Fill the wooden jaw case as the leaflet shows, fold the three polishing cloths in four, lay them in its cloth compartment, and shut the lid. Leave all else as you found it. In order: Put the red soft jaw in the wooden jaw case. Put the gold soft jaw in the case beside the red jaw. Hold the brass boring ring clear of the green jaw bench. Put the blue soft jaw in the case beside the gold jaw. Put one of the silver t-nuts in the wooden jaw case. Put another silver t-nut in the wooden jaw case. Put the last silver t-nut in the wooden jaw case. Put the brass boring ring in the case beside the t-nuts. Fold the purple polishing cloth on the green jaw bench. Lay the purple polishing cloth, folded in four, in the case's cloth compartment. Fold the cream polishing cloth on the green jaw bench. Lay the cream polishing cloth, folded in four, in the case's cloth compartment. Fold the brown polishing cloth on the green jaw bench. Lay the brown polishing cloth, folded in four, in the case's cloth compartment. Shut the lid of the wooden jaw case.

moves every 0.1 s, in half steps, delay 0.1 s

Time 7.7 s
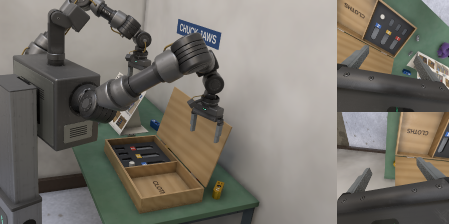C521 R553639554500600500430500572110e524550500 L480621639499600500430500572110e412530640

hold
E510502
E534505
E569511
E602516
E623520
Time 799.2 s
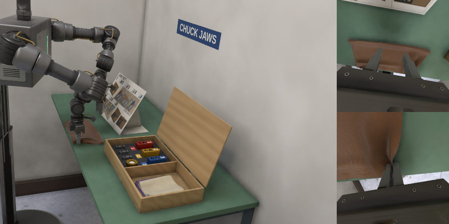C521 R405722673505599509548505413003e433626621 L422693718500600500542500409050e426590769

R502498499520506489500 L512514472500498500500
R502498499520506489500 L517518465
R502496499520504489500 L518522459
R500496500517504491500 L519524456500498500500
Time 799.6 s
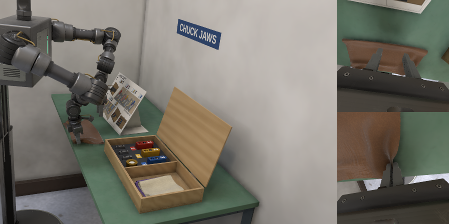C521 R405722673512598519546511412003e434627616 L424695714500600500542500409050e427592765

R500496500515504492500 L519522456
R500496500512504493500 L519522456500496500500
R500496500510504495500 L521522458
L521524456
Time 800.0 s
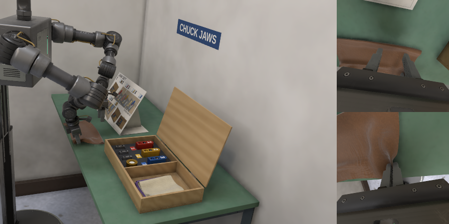C521 R405721673518594529544518412003e434630609 L428700705500600500544500410050e431597755

L519524458500498500500
L517524457
R500500500 L516522461
L513522464e507512461
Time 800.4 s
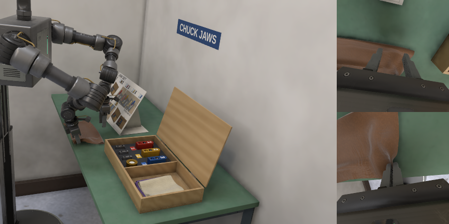C521 R405720673519593530544519412003e434630609 L432703698500600500545500411050e432600749

L512520468500498500500
L510520472
L508520471
L506522473
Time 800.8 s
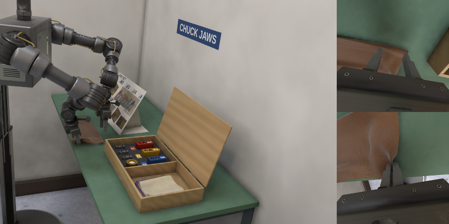C521 R405720673519593530544519412003e434630609 L434707692499600500546500411050e434603741

L505522474
L504520478
L506516481
L503512484
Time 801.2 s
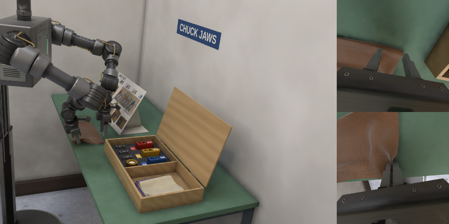C521 R405720673519593530544519412003e434630609 L435711687500600500546500411050e434606736

L503508490
hold
L501500498
hold
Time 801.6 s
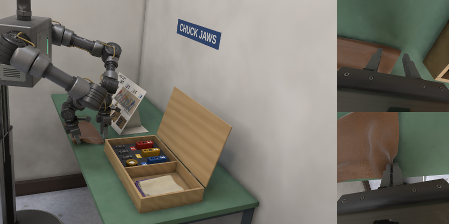C521 R405720673519593530544519412003e434630609 L436713685500600500546500411050e433608734

hold
L501506498498502499500
L499512496499504498500
L499520496
L499522496500502500500
L501522498
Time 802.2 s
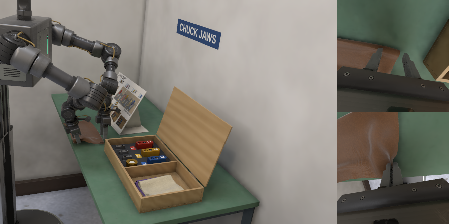C521 R405720673519593530544519412003e434630609 L436715684501600500544499410050e433609734

L500520500
L500518500
L499516502
hold
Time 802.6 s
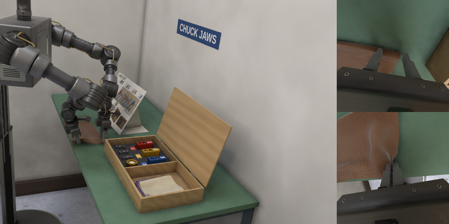C521 R405721673519593530544519412003e434630609 L436719684500600499544500410050e432612733

L500504500
hold
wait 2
L498504501
L498508501
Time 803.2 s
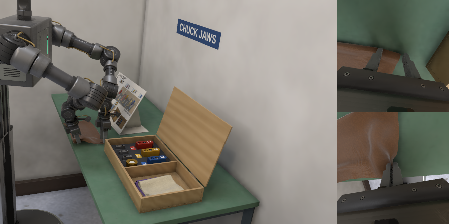C521 R405721673519593530544519412003e434630609 L436720684500600499544500410050e432613733

L498512501
L500510500
L500508500
hold
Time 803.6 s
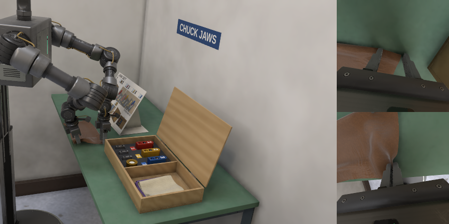C521 R405721673519593530544519412003e434630609 L436722684500600499544500410050e432614732

L500502500
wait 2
L499504502502500501497
L499506504
L498506506
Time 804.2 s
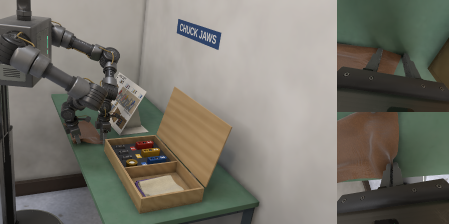C521 R405720673519593530544519412003e434630609 L436722684500600500544500410050e432614732

L498504508501500498497
L496504507
L496504507498500499497
L495504509
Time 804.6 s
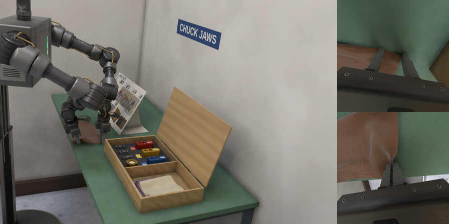C521 R405720673519593530544519412003e434630609 L435722685500600501544501410044e432614732

L498504508500500500497
L495506509
L496504507501500498497
hold
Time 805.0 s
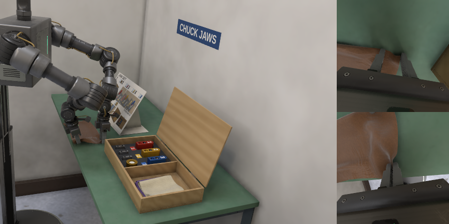C521 R405720673519593530544519412003e434630609 L435722686500600501544501410038e432614733

L499504502498500499497
hold
L502506501500500500497
hold
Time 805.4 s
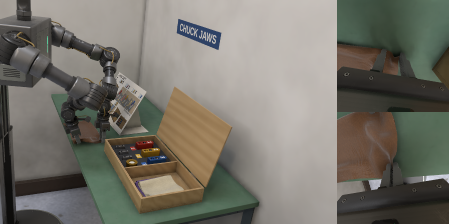C521 R405720673519593530544519412003e434630609 L434722687500600501544500410032e432614734

L500504500500500500497
hold
L500506500498500499497
L499506502
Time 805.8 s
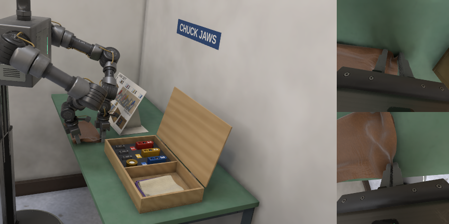C521 R405720673519593530544519412003e434630609 L434722687500600501544501410027e432614734

L499508502497500497497
L499508504
L499508504498500499497
L498508506
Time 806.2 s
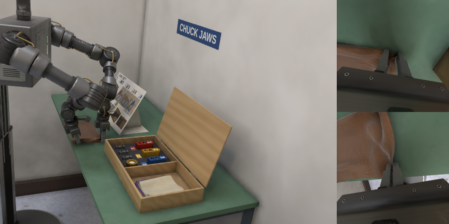C521 R405720673519593530544519412003e434630609 L434722687500600500544500410021e431614735

L499508504500500500497
L498508506
L498508506501500498497
hold
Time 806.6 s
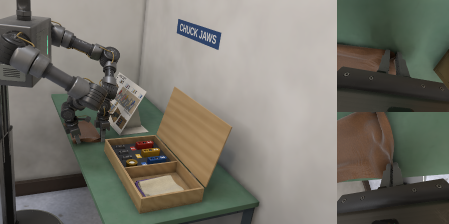C521 R405720673519593530544519412003e434630609 L434722688500600500544500410015e431614736

L498508506498500499497
hold
L498508506500500500497
L498508508
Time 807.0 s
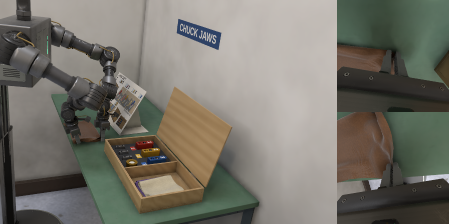C521 R405720672519593530544519412003e434630609 L434722689500600499544499410007e431614737

hold
hold
hold
hold
hold
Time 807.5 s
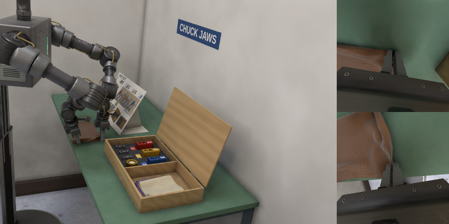C521 R405720672519593530544519412003e434630609 L433722689500600500544500410006e431614737

hold
L499506504
R499496502 L499502504500500500500
R499492502 L499496504498502499490
R499488504 L499490504498502501500
R499484504 L499482502
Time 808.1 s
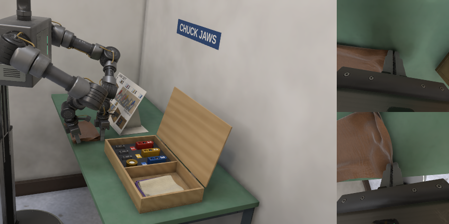C521 R405720673519593530544519412003e434630609 L433722690500600499543499410003e431614738

R499482504498502501500 L499478502497500503500
R499480502 L499476502e505476512
R498478501498502501500 L501476502495502503500
R499478504498500501500 L501476502
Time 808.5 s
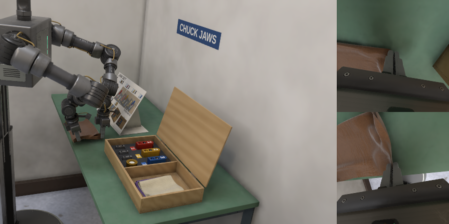C521 R405716673519594529543519412003e435628611 L433718690499600498543498410002e432612740

R499480504498500501500 L501476502
R499484504 L499478502498500501500
R497486503498502501500 L499482502497500503500
R498488501 L500486500
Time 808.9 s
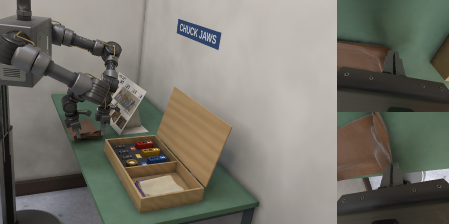C521 R405713674518594528543518411003e436625614 L433714690498600496542497410002e432608742

R499492502e503488511 L500490500
hold
hold
R498500499
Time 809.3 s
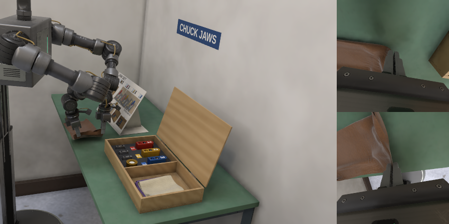C521 R405711674518595527542517411003e436623616 L433712690497600495543497410002e432606744

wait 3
R500500500
hold
R500498500 L500498500
R499494504 L499494502
R498488508 L500488506498502499500
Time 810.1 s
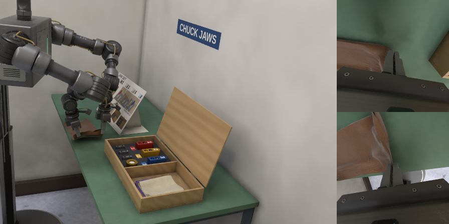C521 R405711674518595527542517411003e436623616 L433712690497600495542497410002e432606744

R498482514 L499480512498502501500
R497476518498500501500 L499474516
R496470522 L498468520497500503500
R495466524496500501500 L498464520495500503500
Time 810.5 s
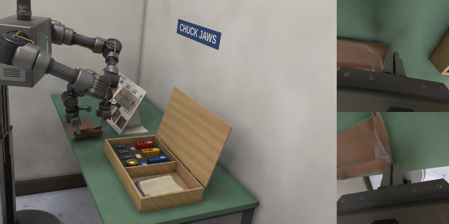C521 R404708677517595526542517411003e436621619 L433708693496600494542496409002e432604747

R495464524 L498464522
R495466524496500501500 L498464520495500503500
R497466524 L498464520
R498466522498500501500 L498464520497500503500
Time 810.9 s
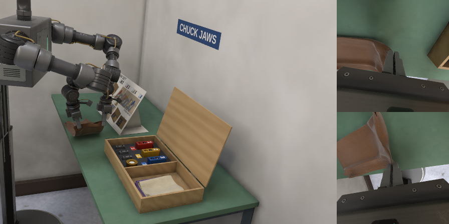C521 R403701681517596524542515411003e436616626 L433702697494599491542494409002e431599753

R498464522498500501500 L498462522497500503500
R495464524497500503500e498458535 L498464522497500503500e491466531
R495466526496500501500e497442545 L498462522495500503500
R495466524496500501500e496440543 L498462520
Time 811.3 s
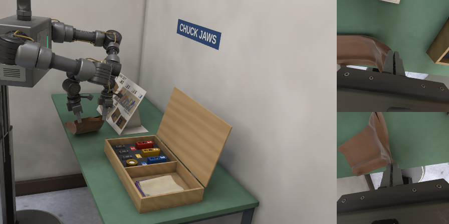C521 R403695686516596523542514410003e436610632 L433695700493599489542493410002e430594759

R496464522e497450532 L498462520498502501500
R498462522498500501500 L501462519498502501500
R501458519 L503458518498500501500
R505456518499500502500 L508454517498500501500
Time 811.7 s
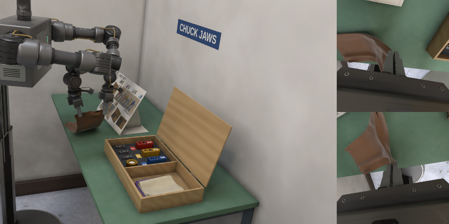C521 R402688690516596521542513410003e435600639 L432688704492599487541491409002e428588764

R506454514e502452507 L508452515498500501500
R508452515e504438507 L510450515496500499500
R508450515e499430512 L511450514
R508450515 L511450514
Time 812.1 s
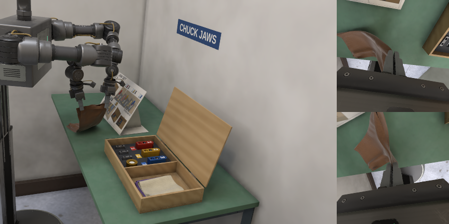C521 R404679693515597521542513410003e435591641 L434679707492598485542489410002e426582769

R509448513 L511450514498500499500
R511448512 L511448514
R511450512502500501500 L511450514498500499500
R511450514e500452494 L511448514498500499500
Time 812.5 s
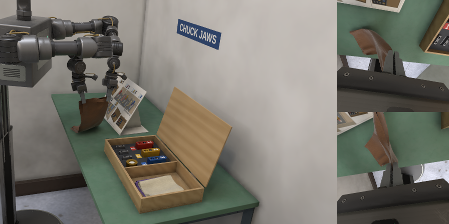C521 R406669695515597521542513410003e435581641 L436669710493598483542488410002e423575773

R511450514e494440498 L511450514498500499500
R511450514e492434498 L511448512498500499500
R510450509 L512450510498500499500
R511450505 L513452504
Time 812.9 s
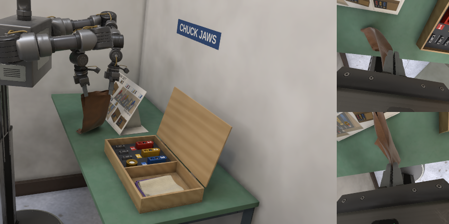C521 R408660698515596522542514410003e434571641 L438660712493598482542487410002e420569776

R515450498 L515452500
R518452497 L518452495e495464494
R519452493 L518452495e494460492
R514452494 L517452492
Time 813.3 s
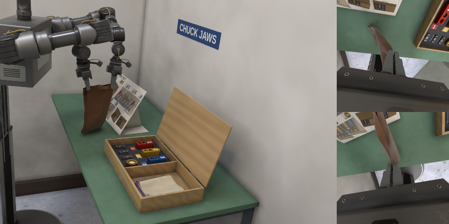C521 R411650698515596522542514410003e434562637 L441650712493598482542486410002e418561776

R515452492502500499500 L514454494501500498500
R516452494e497456476 L517452492
R517454492e490442478 L516452494
R518452495e485440479 L517452492
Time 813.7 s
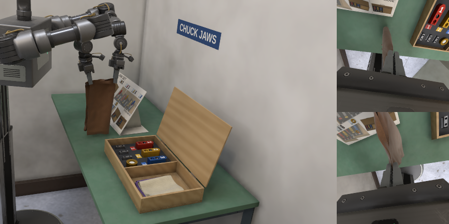C521 R414642697516596523542514410003e434557634 L444642711494598482542486410002e417557775

R517452492 L517452492
R517452492501500498500 L516454494
R517452492 L516452494
R517452492 L519452493
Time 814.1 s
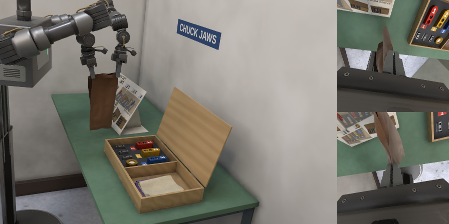C521 R417633696516596523542514410003e432548629 L447633710494598482542486410002e416551773

R516452494 L519452493
R516452494 L517452492501500498500
R517454492 L516454494
R517454492501500498500 L516454494
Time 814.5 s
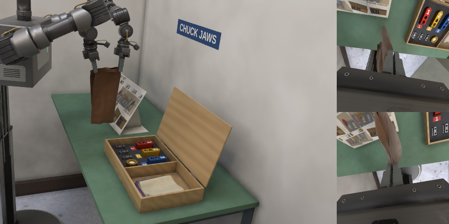C521 R420625695517596523542514410003e431542625 L450624709495598482542486410002e416547770

R514458494 L514460494
R512468495 L510468495
R509476498 L507478498
R504488499 L504486499
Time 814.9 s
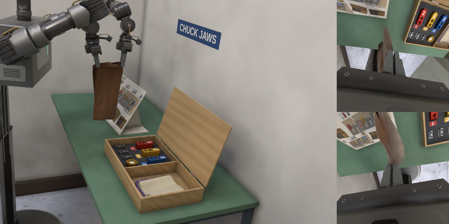C521 R423617693517596523542514411003e429537621 L453617708495598482542486410002e415542767

R502494501
hold
hold
hold
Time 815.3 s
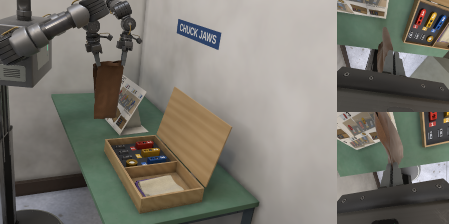C521 R423616694517596523542514410003e429537621 L453616708495598482542486410002e415541767

hold
hold
hold
hold
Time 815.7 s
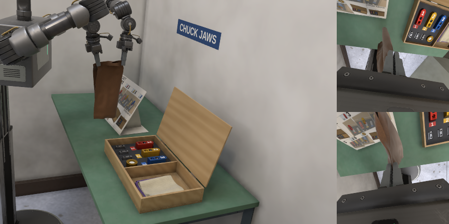C521 R423616694517596523542514410003e429537621 L453616708495598482542486410002e415541767

hold
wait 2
B500500498
B501500491
B502500480
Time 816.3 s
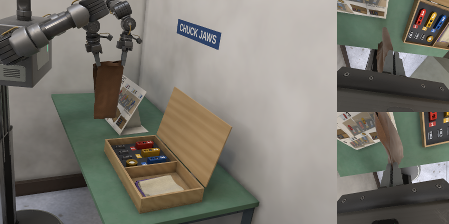C521 R424616693518596523542514410003e429537620 L453616707495598482541486410002e416541766

L503500497 B503500469
R502500494 B504500458
R502500492502502500500 L502500492 B505500448
L501500494 B506500439
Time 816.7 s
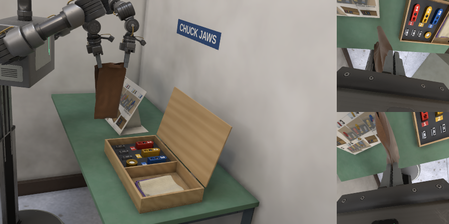C521 R427616685520596521533514407003e427537613 L459616696493598482533486407002e424541759

B507500431
B508499425
B508499421
L500498498 B508499416
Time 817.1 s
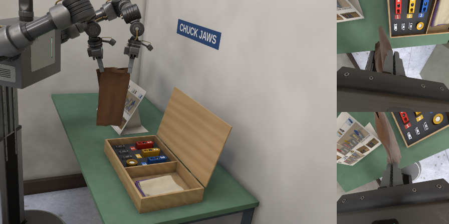C521 R434616664524596517514515402003e419537595 L466616669490598484514486402002e444541740

B508499416
L498498496 B509499416
B509499417
B508499419
